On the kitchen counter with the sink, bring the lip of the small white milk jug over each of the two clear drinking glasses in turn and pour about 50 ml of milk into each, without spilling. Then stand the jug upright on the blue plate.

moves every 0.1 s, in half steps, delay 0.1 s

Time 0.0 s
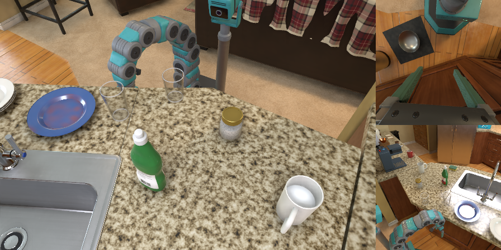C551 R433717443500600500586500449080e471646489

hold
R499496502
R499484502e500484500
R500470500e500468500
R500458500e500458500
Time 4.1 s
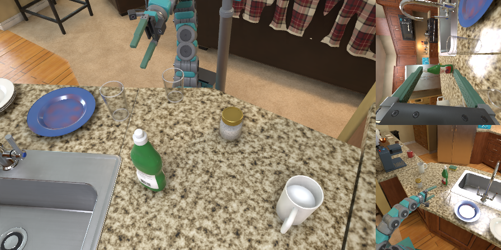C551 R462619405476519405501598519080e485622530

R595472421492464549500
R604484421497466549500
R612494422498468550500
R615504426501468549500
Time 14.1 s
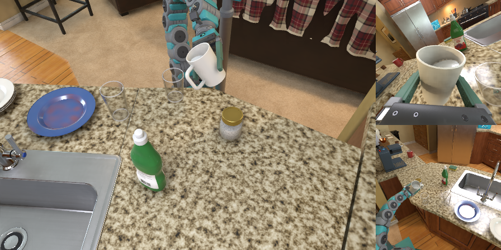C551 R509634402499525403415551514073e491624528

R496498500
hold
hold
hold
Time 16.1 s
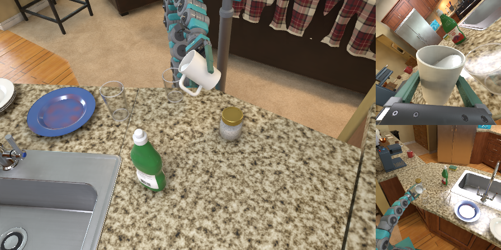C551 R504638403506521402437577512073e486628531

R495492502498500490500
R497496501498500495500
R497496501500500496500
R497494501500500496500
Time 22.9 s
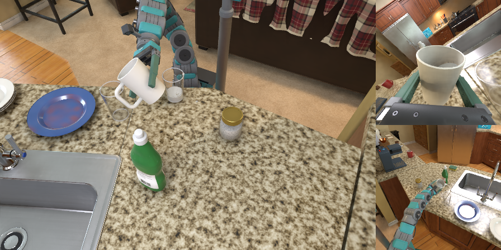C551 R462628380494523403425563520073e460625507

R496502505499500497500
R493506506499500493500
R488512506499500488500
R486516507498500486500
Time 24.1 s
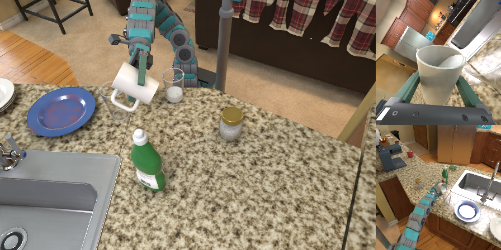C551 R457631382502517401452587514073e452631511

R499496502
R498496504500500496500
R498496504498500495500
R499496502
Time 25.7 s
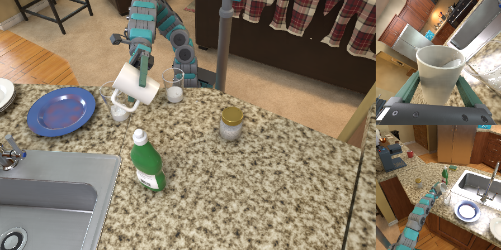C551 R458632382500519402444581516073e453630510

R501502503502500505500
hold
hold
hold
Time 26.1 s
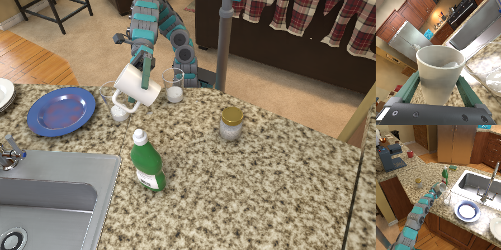C551 R458633382499520402439577517073e455630510

hold
hold
hold
hold
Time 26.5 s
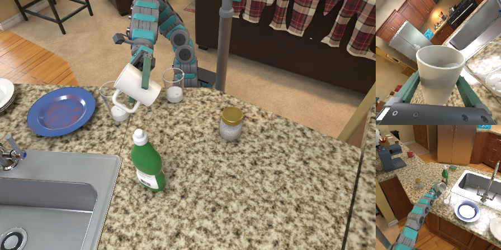C551 R458633382499520402439578517073e455630510

hold
hold
hold
hold
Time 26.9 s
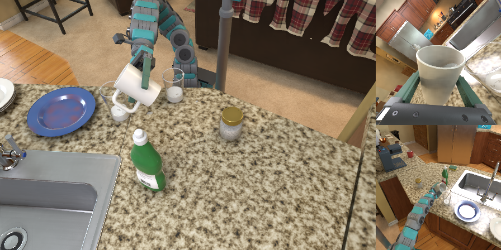C551 R458633382499520402439578517073e455630510

hold
R501490498501500503500
R504482497501502507500
R510468489501504512500
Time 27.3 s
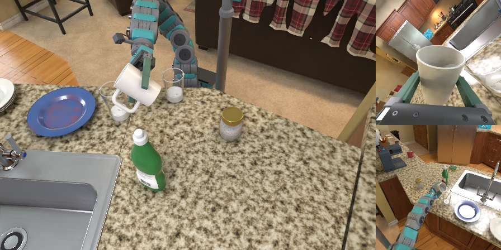C551 R458632382499521402438577517073e454630510

R513454482503504517500
R512444475506508525500e550462464
R502440472506512529500e560460458
R482446478507514532500
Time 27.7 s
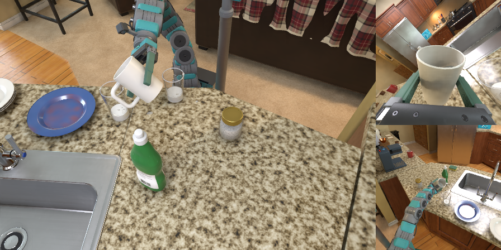C551 R460623378492524403429567522073e461623504

R452450493507516532500
R424468506509518528500
R405482513508518526500
R394494518509518524500
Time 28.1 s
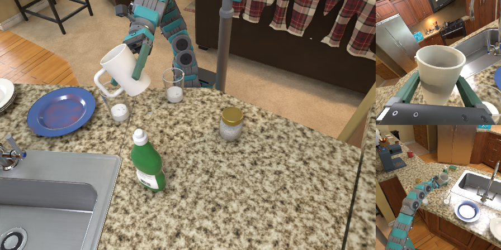C551 R449613375474527407418545536073e467618497

R391500524509518522500
R392504527509518522500
R393510525510520520500
R396522524511520519500
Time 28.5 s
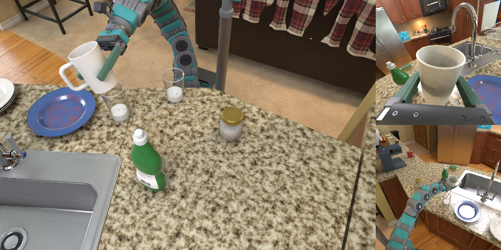C551 R428614379460527413417530548073e464619496

R399532523513520519500
R401544526513520519500
R409556530512520517500
R418566532510520511500
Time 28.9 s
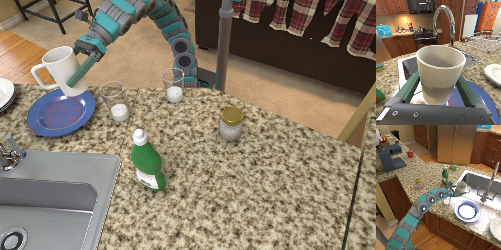C551 R406621384443528422422513562073e461620494

R431574529509518509500
R441576527507516508500
R451572523506514505500
R465562519504510502500
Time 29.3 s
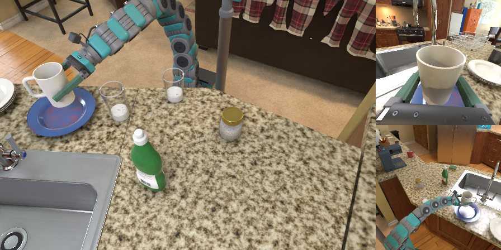C551 R388639390429527435432501574073e464624491

R476548513502506501500
R487534509
R493520506
R497506505500502500500
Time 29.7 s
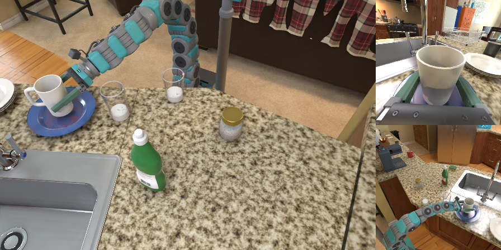C551 R384649392427527438435500576073e466625488

hold
hold
hold
R498498504
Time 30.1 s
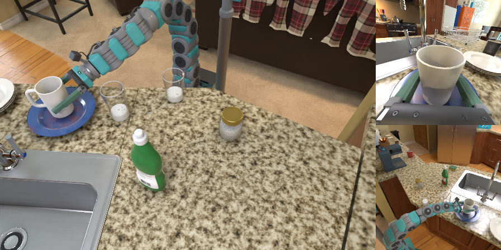C551 R384650392426527438436499577073e467625488

R496500505
R494502504501500498500
R494504504
R496506505
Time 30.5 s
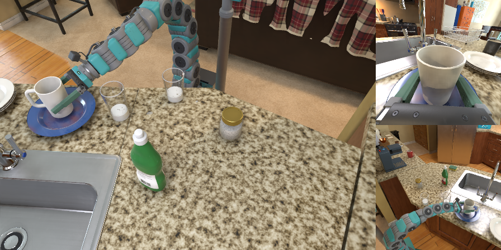C551 R383651393426528438436500577073e465626488

R498506504
R499504502
R501502503
R501502503
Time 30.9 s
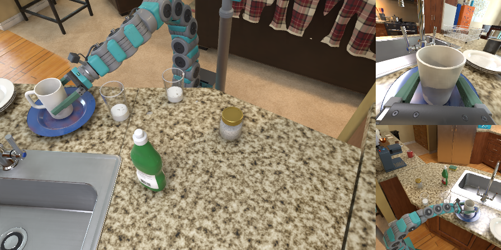C551 R382653393426528439436500577073e466626487

R501502503
R499504502
R499504502
R499504502
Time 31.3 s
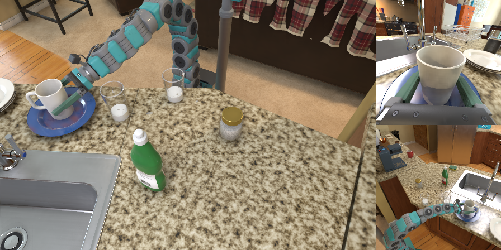C551 R382654393426528438436500577073e467626487

hold
R499504502
R499498502
hold
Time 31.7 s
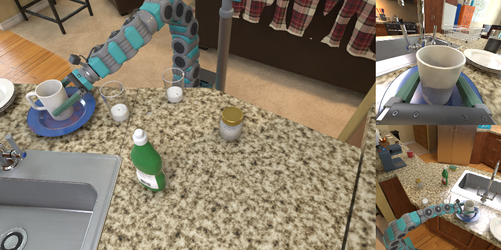C551 R382654393426528438436500577073e467626487

hold
hold
hold
hold
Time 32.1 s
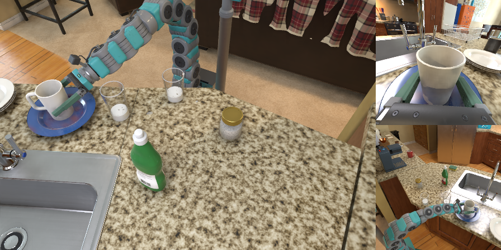C551 R382654393426528438436500577073e467626487

R499498502500500500514
hold
hold
hold
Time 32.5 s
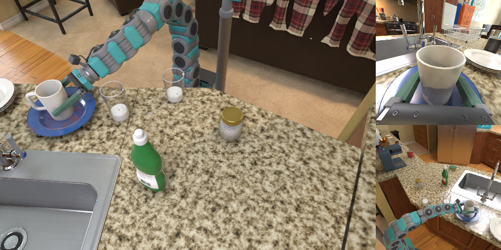C551 R382654393426528438436500577073e467626487

hold
hold
R504498506
R508498511
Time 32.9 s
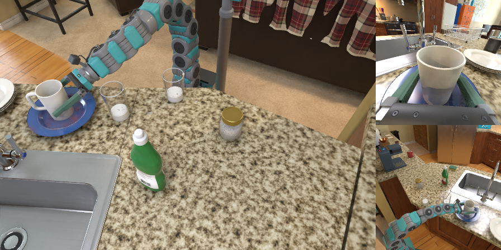C551 R382654393426528438436500577080e467626487

R516494517
R528488524
R541482535
R550478544
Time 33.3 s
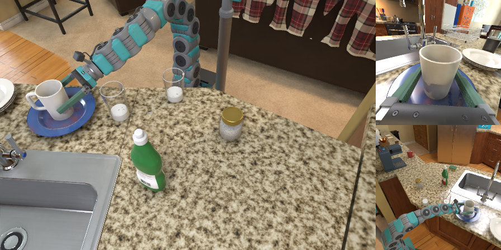C551 R386653396426528438436500577080e470626491

R557468549
R561452553
R560452551
R554454545
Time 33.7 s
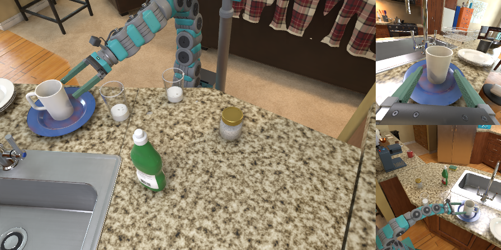C551 R399646407426527438436500577080e478624505

R543466536
R527478526
R516488514
R505496504
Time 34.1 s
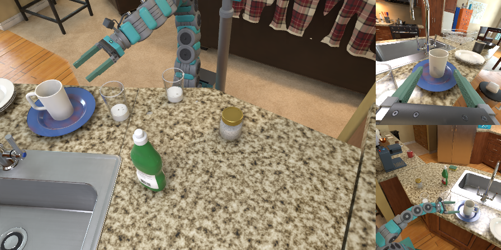C551 R409638416426528438436500576080e481623516

hold
hold
hold
hold
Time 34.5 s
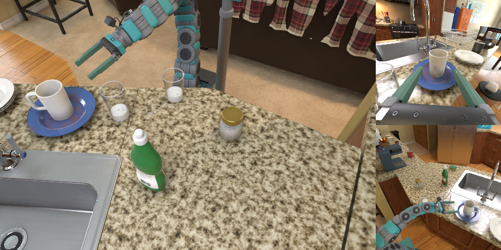C551 R409638416426528438436500577080e482623516

hold
R498500499
hold
hold
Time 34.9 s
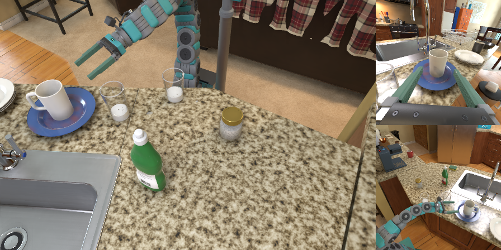C551 R409638416426528438436500577080e482623516

hold
hold
hold
hold
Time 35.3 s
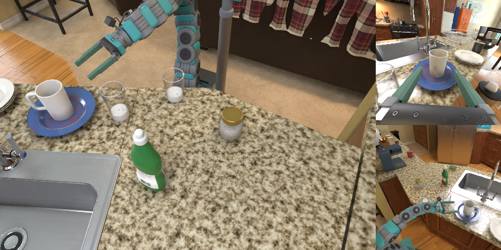C551 R409638416426528438436500577080e482623516

hold
hold
hold
hold
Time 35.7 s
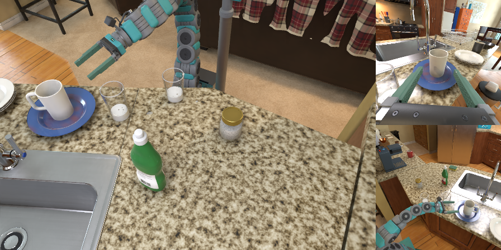C551 R409638416426528438436500577080e482623516

hold
hold
hold
hold
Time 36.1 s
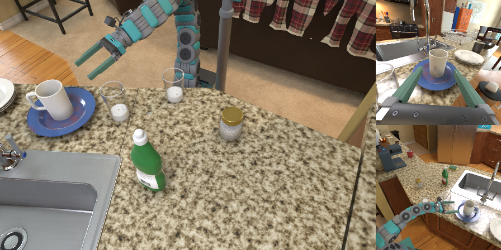C551 R409638416426528438436500577080e482623516

hold
hold
hold
hold
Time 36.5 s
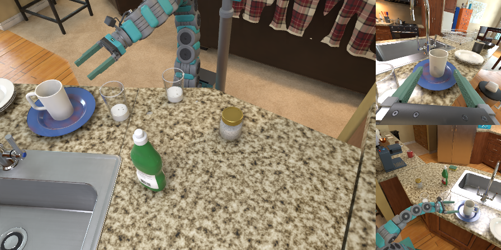C551 R409638416426528438436500577080e482623516

done
